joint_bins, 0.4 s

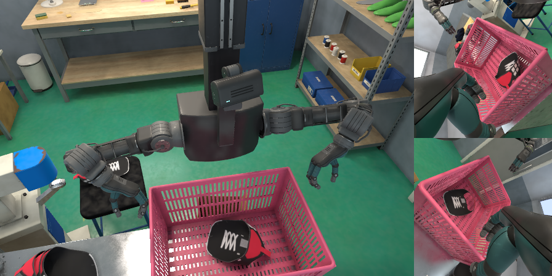R joints 1 79 41 120 -60 94 119, 373 -371 1141, 44 -7 -90, 1 100 -7, 50, tips 15 14 124, 21 79 125, 4 79 125, -12 80 122. L joints 120 89 -84 128 124 -78 -53, 374 282 1137, 43 6 -90, 1 100 7, 50, tips 15 -14 124, 21 -79 125, 4 -79 125, -13 -79 121. Torso joints 257. Base. Camera 892 -201 1937, -70 11 -70, 18 98 -2

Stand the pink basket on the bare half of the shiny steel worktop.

130 126 131 126 129 133 127 134 128 128 128 128 128 128 128 128 128 128 128 128 129 131 131 127 130 124 126 132 128 128 128 128 128 128 128 128 128 128 128 128 128 128 128 128
